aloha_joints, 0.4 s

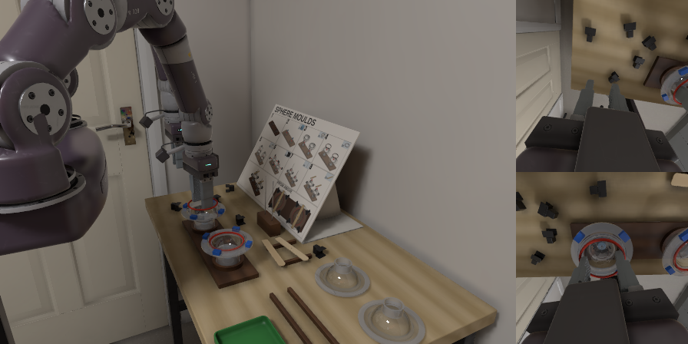R joints -46 47 20 85 -1 27 35, 361 123 93, 0 -1 -100, 20 -98 1, 44. L joints 25 34 14 121 -1 11 -22, 348 323 133, -1 0 -100, 5 -100 0, 28. Torso joints 831. Base. Camera 161 -704 483, 37 86 -35, 92 -40 -1
[0.432, 0.597, 0.244, 2.105, -0.012, 0.199, -0.376, 0.30, -0.807, 0.829, 0.345, 1.492, -0.017, 0.476, 0.618, 0.47, 0.831, 0.000, 0.000, 0.000]

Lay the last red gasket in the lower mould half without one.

[0.432, 0.597, 0.244, 2.106, -0.012, 0.198, -0.375, 0.30, -0.808, 0.865, 0.354, 1.471, -0.017, 0.449, 0.618, 0.49, 0.831, 0.000, 0.000, 0.000]
